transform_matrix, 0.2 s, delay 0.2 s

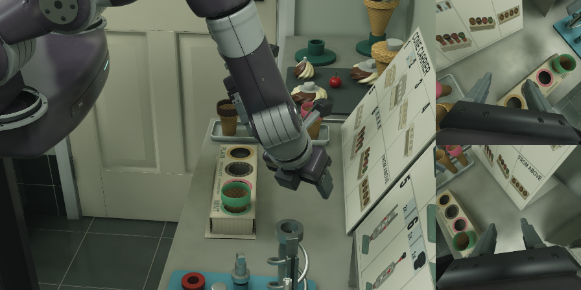R 542 -104 144, 27 50 -82, 88 -48 0, 52. L 460 149 123, 42 -42 -81, -71 -70 0, 70. Base. Camera 491 -1043 777, -10 85 -51, 99 10 -3
right matrix: 0.397 0.876 0.273 0.542 0.716 -0.482 0.505 -0.104 0.574 -0.005 -0.819 0.144; gripper: 0.052
left matrix: 0.567 -0.711 0.416 0.460 -0.574 -0.703 -0.420 0.149 0.591 0.000 -0.807 0.123; gripper: 0.070
base: 0.000 0.000 0.000

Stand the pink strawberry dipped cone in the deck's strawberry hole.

right matrix: 0.397 0.876 0.273 0.542 0.717 -0.482 0.504 -0.104 0.573 -0.005 -0.820 0.144
left matrix: 0.675 -0.539 0.504 0.498 -0.434 -0.842 -0.320 0.240 0.597 -0.003 -0.802 0.120
